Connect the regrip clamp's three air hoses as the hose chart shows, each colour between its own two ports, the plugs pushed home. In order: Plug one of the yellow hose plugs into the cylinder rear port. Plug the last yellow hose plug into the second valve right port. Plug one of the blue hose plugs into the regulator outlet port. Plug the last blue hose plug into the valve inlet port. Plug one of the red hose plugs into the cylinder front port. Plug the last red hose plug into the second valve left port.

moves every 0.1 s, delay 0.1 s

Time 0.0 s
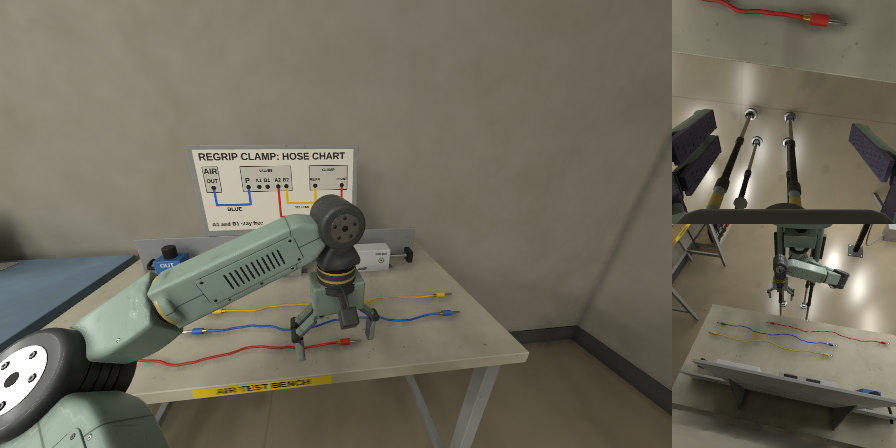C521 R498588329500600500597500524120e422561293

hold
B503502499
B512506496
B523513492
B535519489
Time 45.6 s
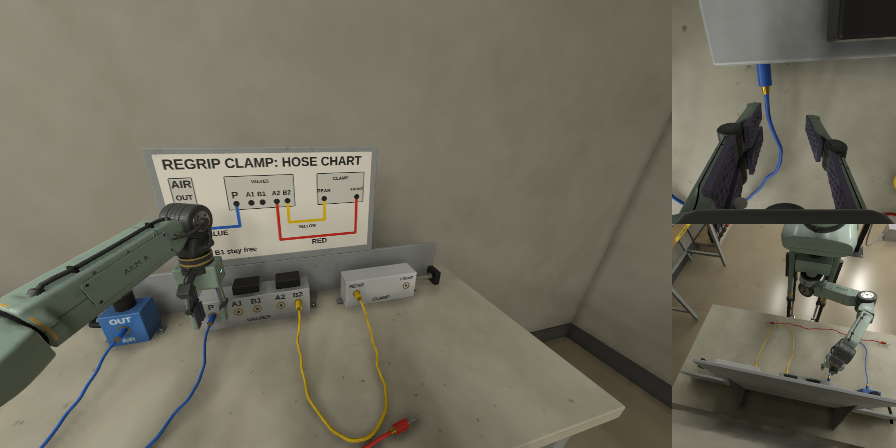C521 R425597356500600501599500515045e413556269

R555500476499520499500e498499492
R557501475499521499500e499499496
R558499475499522499500e501498500
R557499475499521499500e502498504
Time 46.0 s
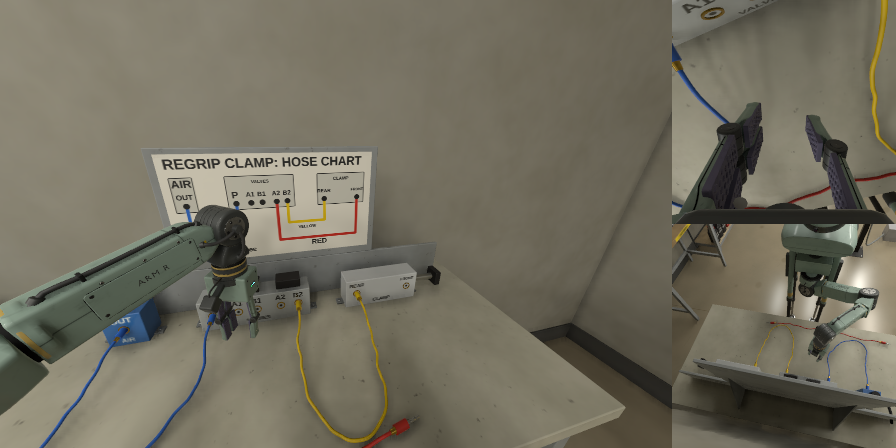C521 R448597345499600501599501485045e412554264

R556500476499521499500e503498508
R555500476500521499500e504499513
R556500476500521499500e506498517
R558500476499521499500e509496523
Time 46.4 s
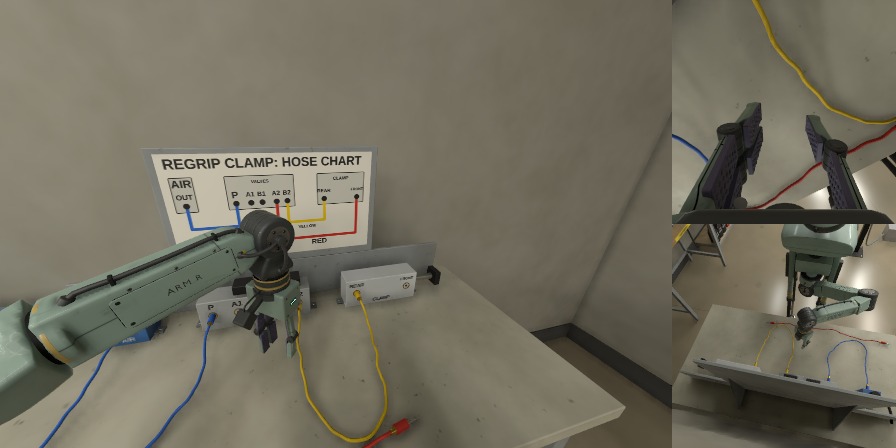C521 R472596335499600501590501456045e413553267

R558501476499521499500e512495527
R557501476499521499500e515494530
R557503476499522499500e519493534
R557506477499521499500
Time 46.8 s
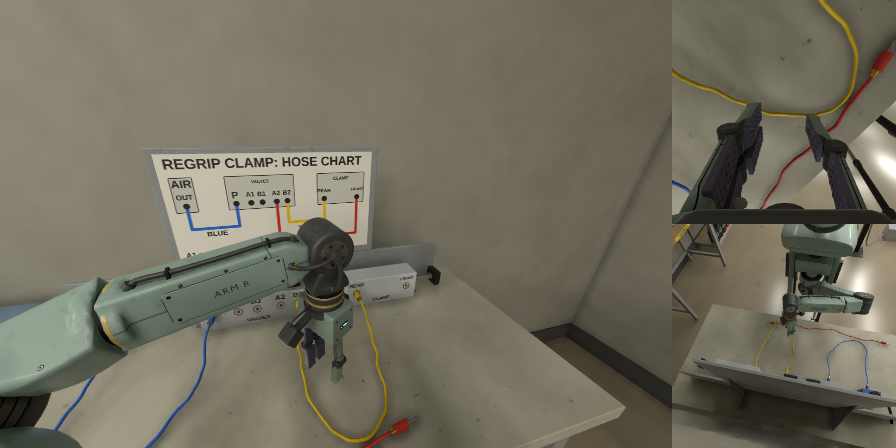C521 R499597324499600500569501428045e420549281

R555509478500520499500e525507547
R549511480500519499500e526513547
R541512483499516499500
R533511486499513499500
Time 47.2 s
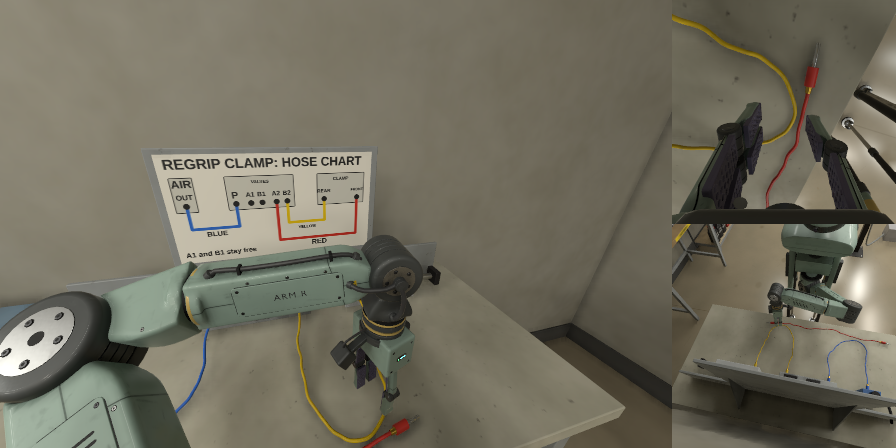C521 R518601316499600500550501413045e429551296

R522508491500509499500
R510505495
hold
R500500500
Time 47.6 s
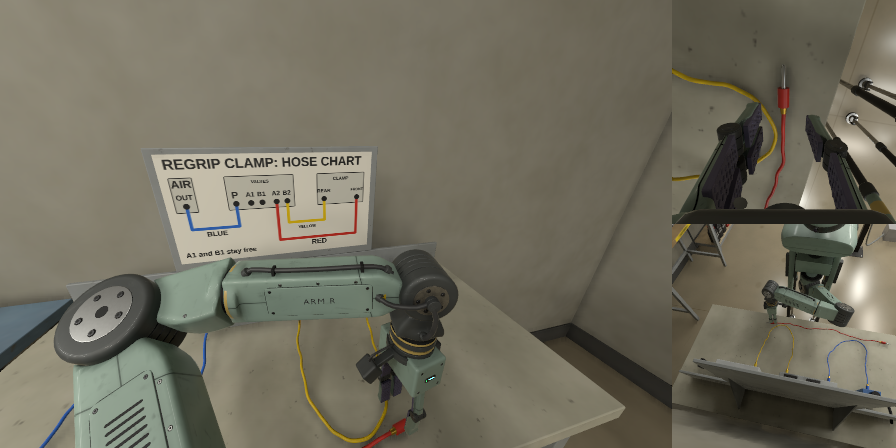C521 R525604312500600500540500408045e436551304

hold
hold
R500511500500500500479
R499521500
R498526500500501500500
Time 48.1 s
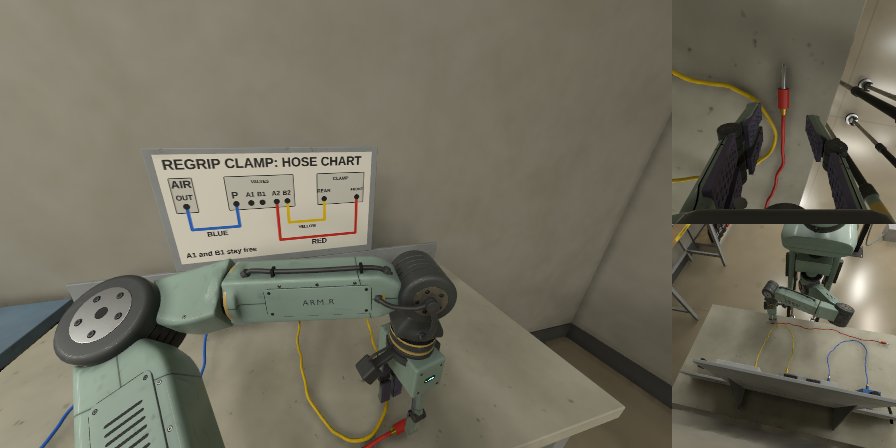C521 R525605313500600500540500408044e435552304

R498525499e497508501
R499520499
R500515499
R500508500
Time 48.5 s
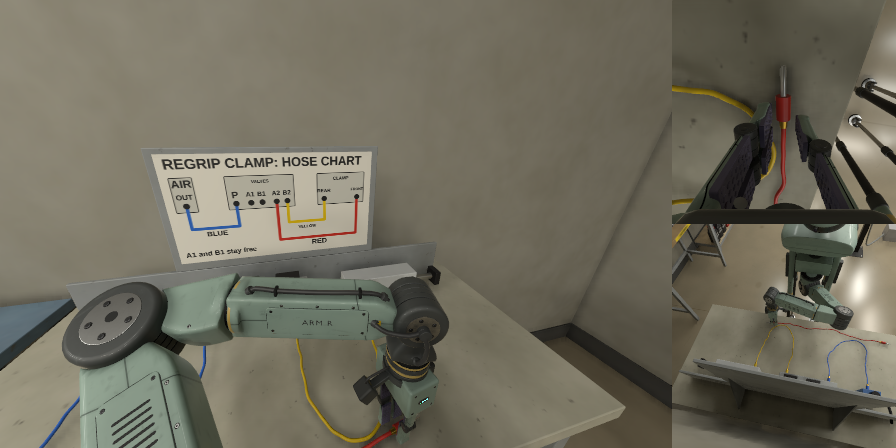C521 R525616312500600500539500408024e435556305

R500502500
hold
R500500500500500500477
hold
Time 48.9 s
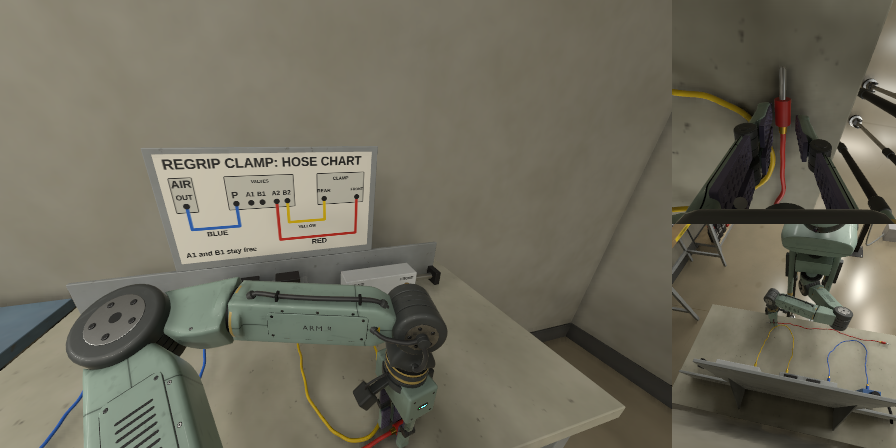C521 R525618312500600500539500408024e434557305

hold
hold
hold
hold
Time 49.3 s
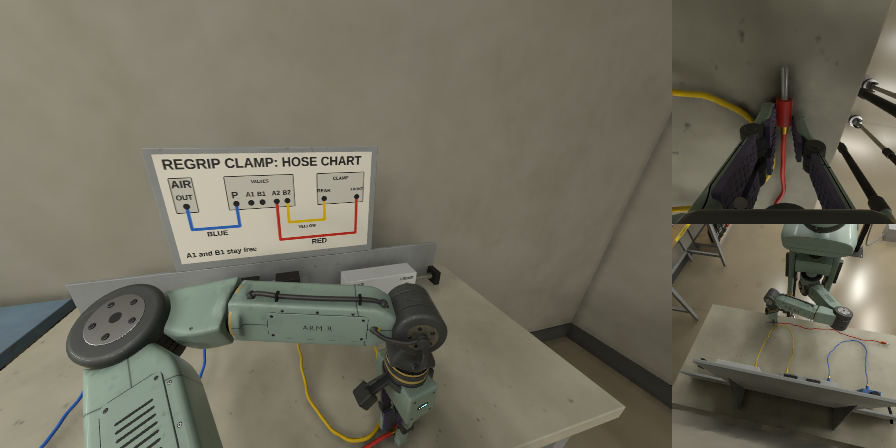C521 R525618312500600500540500408015e434557305

hold
hold
R501483503500499500500
R504466509500496500500
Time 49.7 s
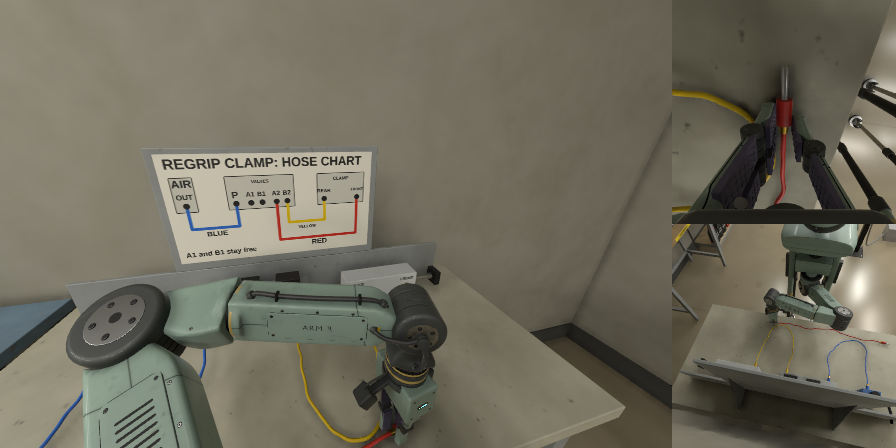C521 R525615313500600500540500408015e435556305

R509455519500487500500e513485504
R515457528499477500500e520486510
R521471539500473500500e527491518
R527485548500471500500e533499525
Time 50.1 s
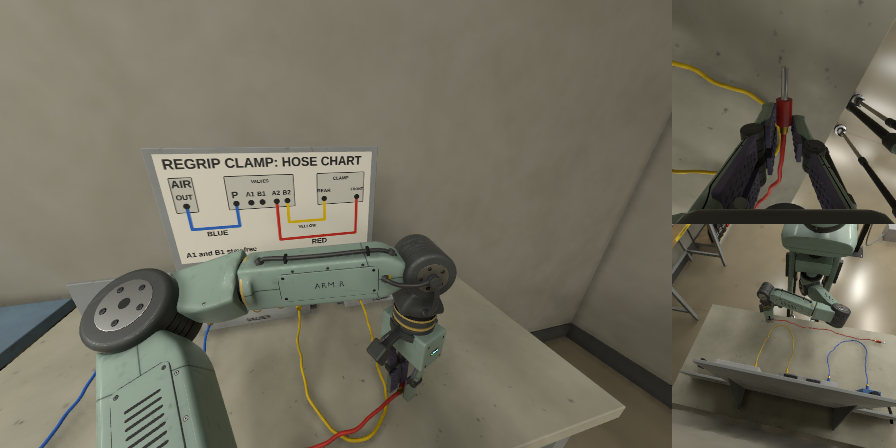C521 R529599322500600500560499420015e439551307

R530497553500470500500e536499524
R530501555501470500500
R530500555502471500500e538504522
R531500554502471500500e540509523
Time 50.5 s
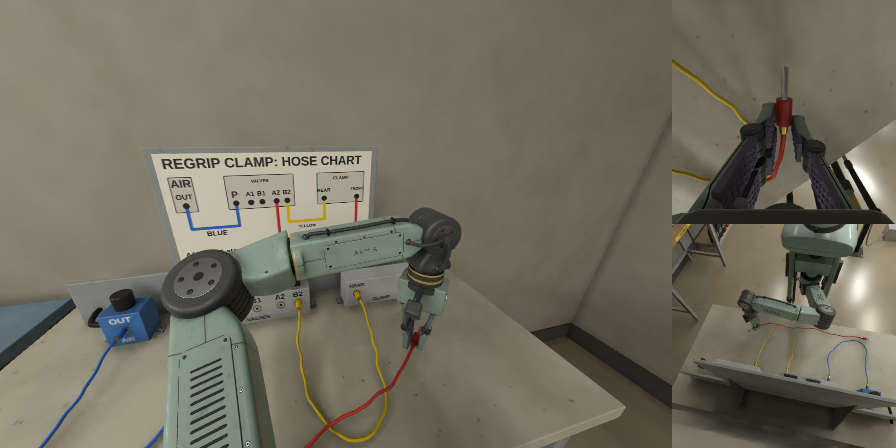C521 R541597344500600499588500452015e454550317

R532502554501470500500
R531503555501470500500
R527504554502472500500
R522508552502473500500
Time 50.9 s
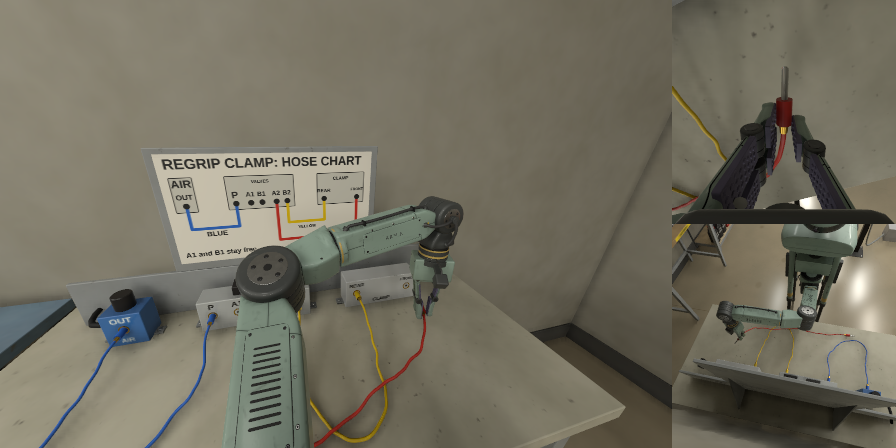C521 R554598367500600498600500493015e473553326

R515514546502477500500e534507507
R508519539502482500500e526509506
R501518529502490500500e514510504
R498516521
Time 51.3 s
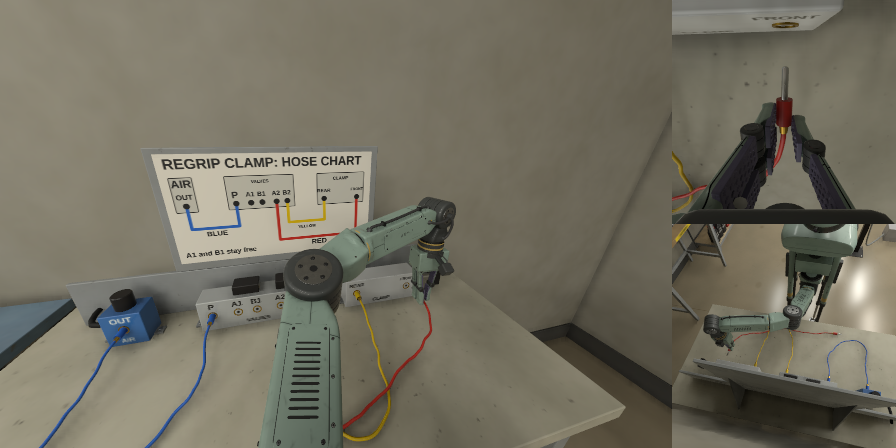C521 R559604385500600499597500523015e488556329

R498509512
R499503504
hold
hold
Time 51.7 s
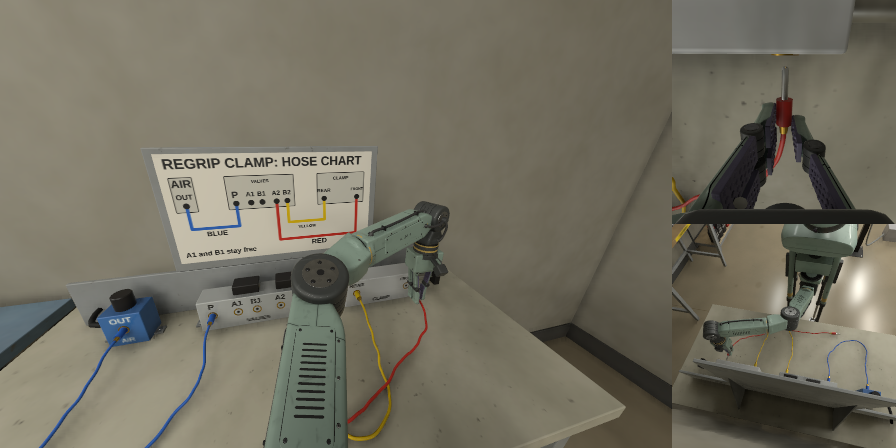C521 R559607389500600500597500524015e491559331

R499500502
R499500505
R499501507
R498501508
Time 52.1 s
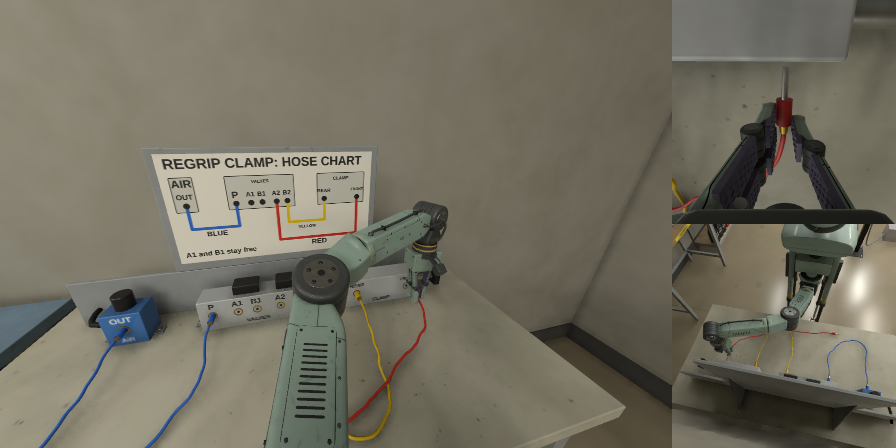C521 R558607390500600500597500524015e491559331

R498500509
R498499509
R498500510
R498500510
